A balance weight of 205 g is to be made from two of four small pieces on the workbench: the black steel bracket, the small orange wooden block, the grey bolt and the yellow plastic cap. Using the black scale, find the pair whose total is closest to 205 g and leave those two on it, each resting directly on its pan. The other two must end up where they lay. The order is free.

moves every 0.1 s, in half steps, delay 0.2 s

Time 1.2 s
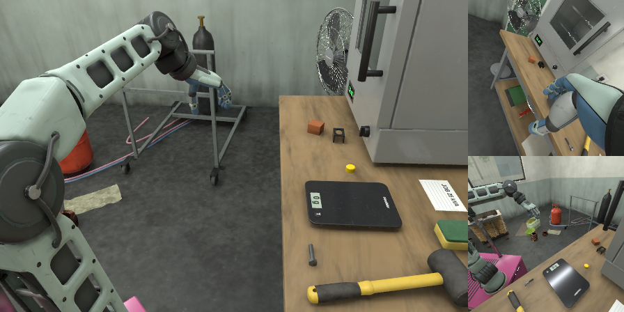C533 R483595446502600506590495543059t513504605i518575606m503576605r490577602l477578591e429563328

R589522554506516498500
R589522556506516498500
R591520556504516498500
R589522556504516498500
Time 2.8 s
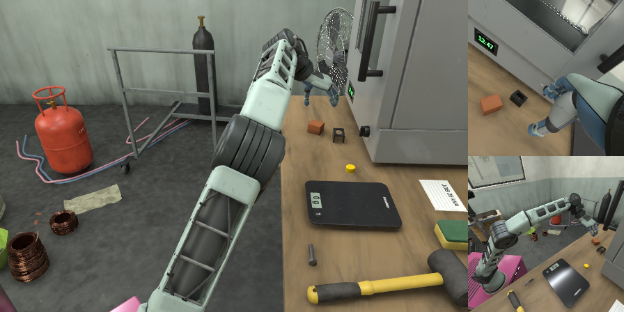C533 R564618498511598517599490494060t513503605i518576606m503576605r490577602l477578591e504594390

R556562538504512496500
R541560525504510496500
R527558516502506498500e521536519
R514536507
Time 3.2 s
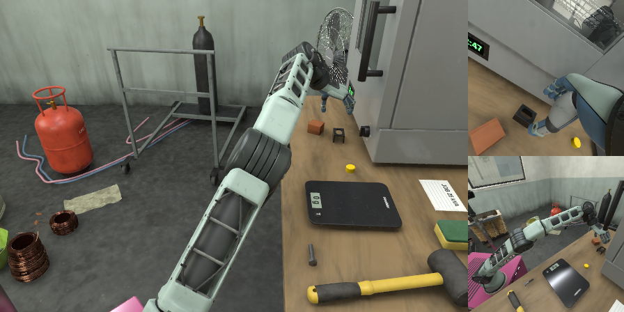C533 R577632507513597518598489485060t513503605i518576606m503576605r490577602l477578591e508608403

R504514502
hold
hold
R498498498
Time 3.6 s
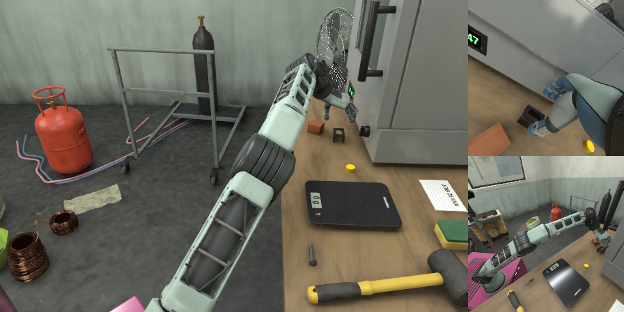C533 R579637508514597518598489484060t513503605i518576606m503576605r490577602l477578591e510611404

hold
R500504500
R506526504500502500500
R510550507
R508560505500502500500
R504552500
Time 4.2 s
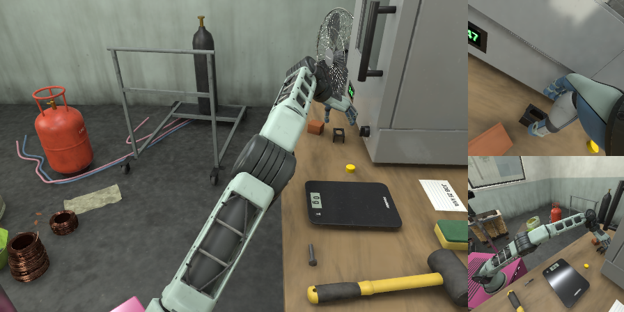C533 R581643509514597518598489483060t513503605i518576606m503576605r490577602l477578591e511613405

R500540498
R500526498
R498512498
hold
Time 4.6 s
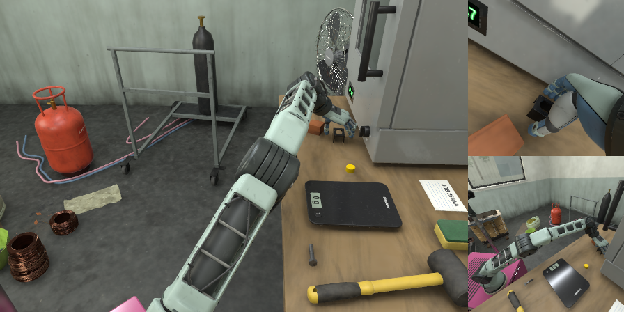C533 R581653509514597518598489483060t513503605i518576606m503576605r490577602l477578591e513613404

hold
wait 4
R498494498
hold
hold
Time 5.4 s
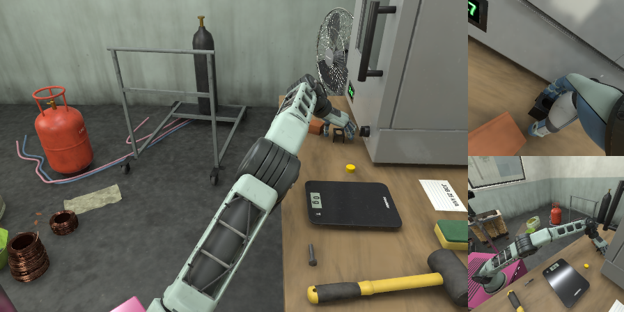C533 R581653509514597518598489483060t513503605i518576606m503576605r490577602l477578591e513613404

hold
Rt500502500i500497500m500495500r500495500l500496501
R498496500t500509500i500490500m500488500r500488500l500488501
Ri500490500m500488500r500489500l500487500
R498496498t500509500i500490500m500488500r500488500l500490500
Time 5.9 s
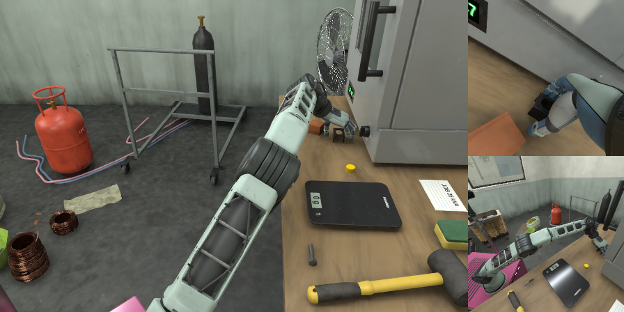C533 R581653509514597518598489483057t513504605i518574606m503573605r490574602l477574592e513613404

Rt500509500i500487500m500488500r500488500l500489500
Rt500510500i500486500m500496500r500487500l500490500
Ri500493499m500503499r500494500l500495500
R500494500t500510498m500498499r500498499l500498500
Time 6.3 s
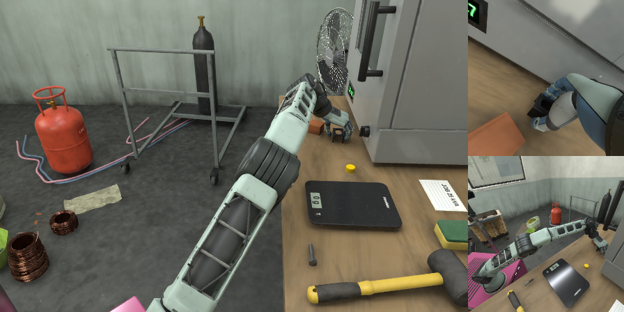C533 R581653509514597518598489483034t513514605i518561606m503560606r490560602l476561592e513613404

R500478500t501520495i500492497m500494499r500496499
R498456500t502527492i499487496m500491498r500496498
R498436500t501525493
R500430500t501527492i499484496m500491498l501497500
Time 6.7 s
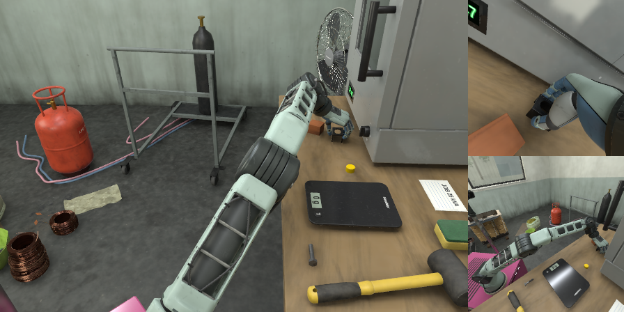C533 R581650509514597518598489483030t513515605i518558606m503558605r489557603l476555592e512613405

R500454498t500526492i500484495
R498482498r501497499
hold
hold
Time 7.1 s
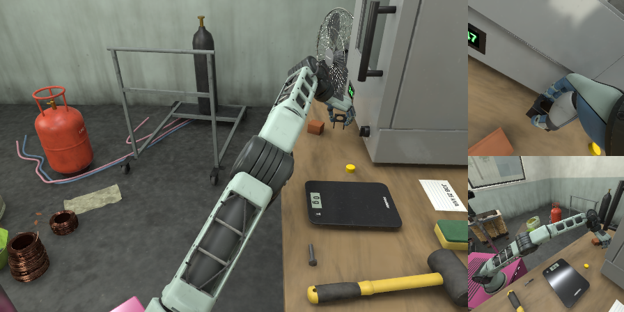C533 R582639509514597518598489483029t514515605i517558606m503557606r489556602l476553592e510614407

R498496498
R498494494e509498491
R494478470
R492464439t499527492i500485496l501498499
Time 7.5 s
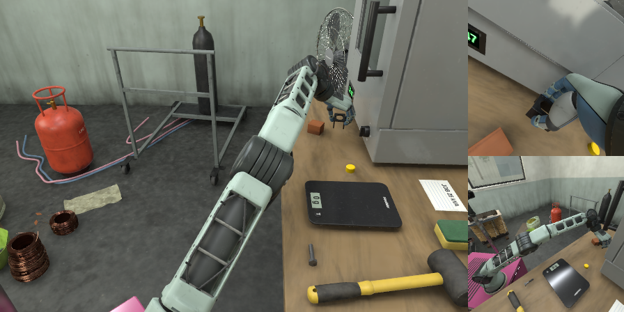C533 R581639509514597518598489483029t514515605i517558606m503557606r490556602l476553592e510613406

R490460413502498500500
R489474397500496500500
R487484391500496502500t499527492m501492497l500501500
R485492389500496502500
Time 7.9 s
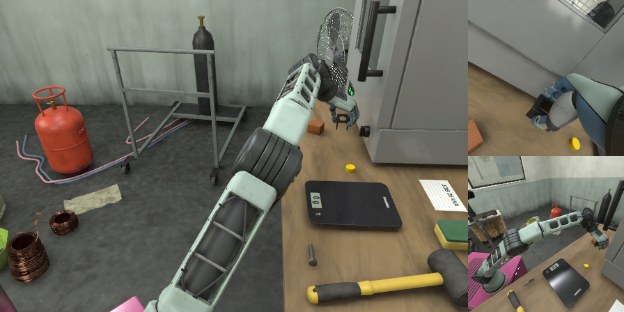C533 R580633492514597519598489484029t513515605i518558606m503557606r490556602l477551591e511596386

R485494389500496500500e473432394
R485492389e466440400
R487494387498496502500
R487498389
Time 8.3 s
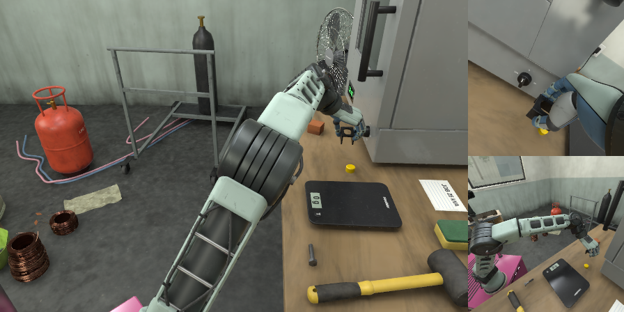C533 R577632468514597520598489486029t512515605i518557606m503557606r490557602l476552592e505580363

R489502391500496500500
R489506393
R490522405
R491540425500498500500
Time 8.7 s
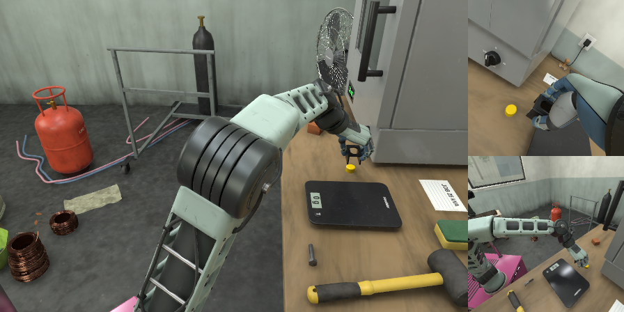C533 R575633444513597520599489489029t512515605i518557606m503557606r490557602l476552592e491570346

R493550455
R495552480
R498544494e518506501
R498530500t502527492r500497499l501499500
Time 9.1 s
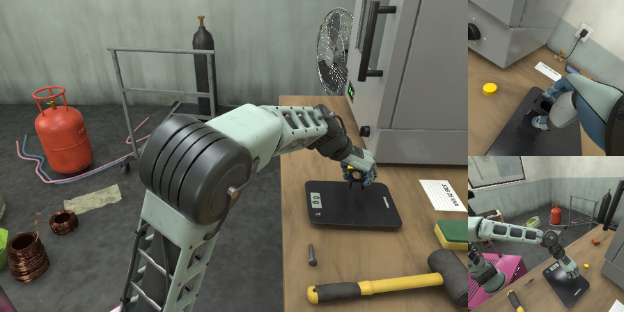C533 R574642433513597520599489490029t512515605i518557606m503557606r490557602l476552592e485567342

R498514500
hold
hold
Rt501520495i499489497m500493497r500498500
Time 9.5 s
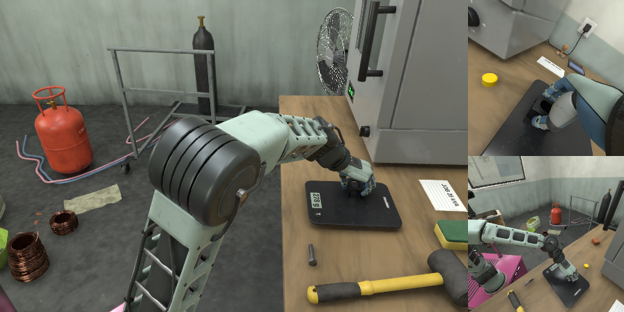C533 R574648433513597520599489490029t512515605i518558606m503557606r489557602l477552592e487568342

R498496500t500507499i500496499m500498499r500499500
Rt500499500i500501500m500501500r500501500l500501500
R498494500t500498500i500502500m500502500r500502500l500503500
R498482498t500497500i500503500m500503500r500504500l500504500
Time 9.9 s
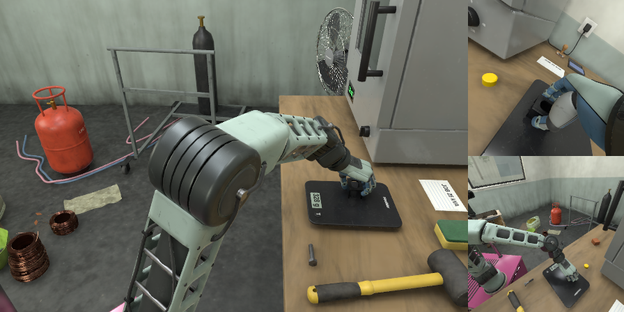C533 R574648433512597520599489490032t512514605i518559606m503558606r489558602l477552592e487568342

R498466498498500502500t500497500i500504500m500504500r500505500l500505500
R498448500494500506500t500492499i500512499m500511500r500511500l500517501
R496434502488502507500t500488499i500516499m500515500r500513500l499520500
R488428505481502511500t500491500m500513500r500513500l500517498
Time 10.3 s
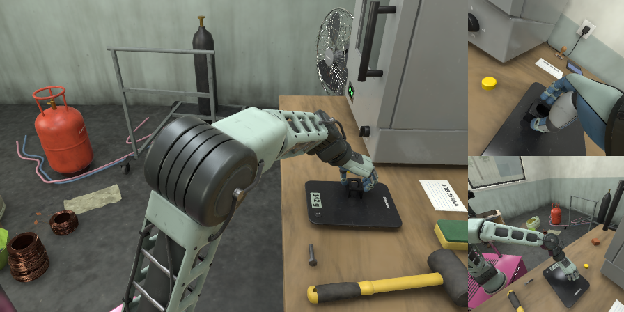C533 R574642433511598518599491490043t512509605i518565606m503564606r489565602l476561593e486567342

R478436507479500513500l501509498
R470454506481500513500t501500500
R464472506485500509500t500501500
R476488502492500505500t500501500i499500500
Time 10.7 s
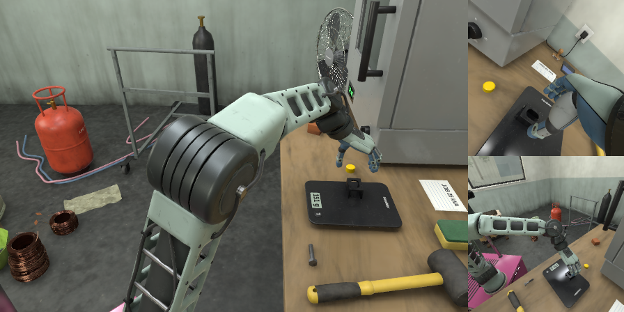C533 R569629434502600504600498491064t512501604i518577605m503577606r489577603l476578591e487568344

hold
R498498500
hold
hold
